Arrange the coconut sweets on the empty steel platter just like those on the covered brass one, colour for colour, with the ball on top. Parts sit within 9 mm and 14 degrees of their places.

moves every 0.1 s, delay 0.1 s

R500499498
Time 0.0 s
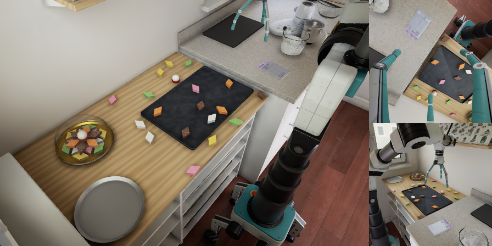C548 R583646527500600501440501420175t500404700i583548700m417548700e670560512

hold
R502500500
R506501502
R511504505499501501500
R516507507
R520511508498501502500
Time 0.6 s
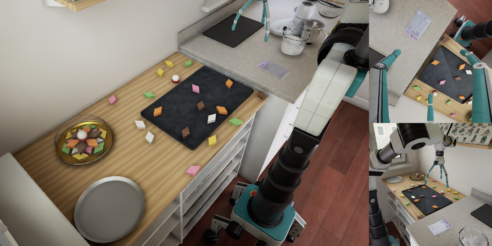C548 R585647528500600500440500420175t500404700i583548700m417548700e673562513

R523516508497501502500
R525521508496501503500
R525526507496500503500e532543503
R524532504495499504500
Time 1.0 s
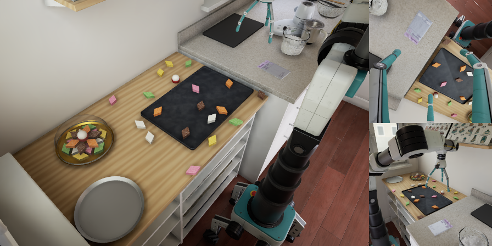C548 R592652531497600497439496421175t500404700i583548700m417548700e681572514

R521537499494497504500
R516543493493495504500
R508548487492493505500e518569505
R499552480491491505500e512575506
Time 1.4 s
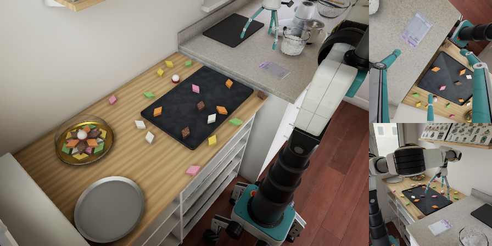C548 R598663531493599490442488420175t500404700i583548700m417548700e690589515

R489554473491488505500
R479555465491485505500e490582509
R468553458491482505500e479579509
R458549451492479506500e467571509
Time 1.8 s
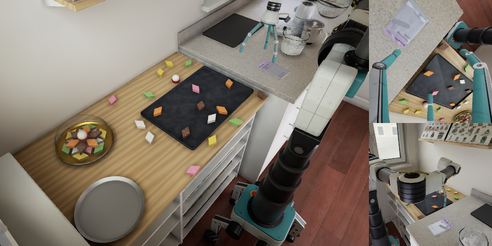C548 R596681522489597479453476415175t500404700i583548700m417548700e688616517

R449544444493475506500e456568510
R443538439495472506500e446563509
R439530436497470506500e436556509
R437523433500468506500e429547508
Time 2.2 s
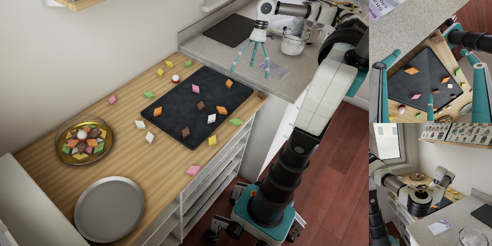C548 R580694506490594469478467408175t500404700i583548700m417548700e672637520

R437516432502467506500e423537507
R439510432505466506500e420527505
R443504435507466506500e418518502
R448500438509466506500e419509500
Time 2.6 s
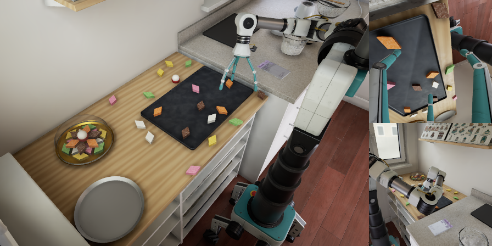C548 R561700486496595468513469406175t500404700i583548700m417548700e647648522

R453497442510467506500e421501498
R459494447512469505500e425494496
R464493452513471505500e430489493
R469492458513473504500e436485492
